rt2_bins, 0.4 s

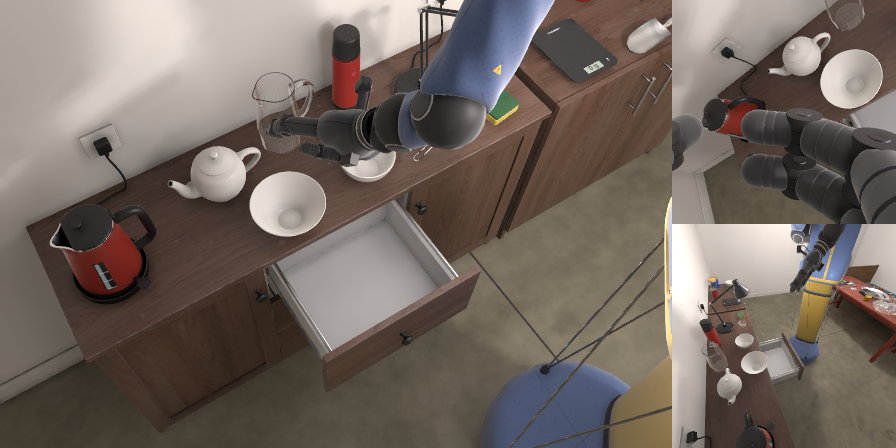R 805 -22 1399, 57 -33 -75, -82 -24 -52, 31, tips 0 -70 176, 15 -16 155, -15 -16 155. Camera 605 650 2310, 12 -50 -86, -97 -23 0

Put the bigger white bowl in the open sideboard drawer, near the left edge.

0 142 195 102 223 124 121 212 128 130 128 128 126 123 128 126 123
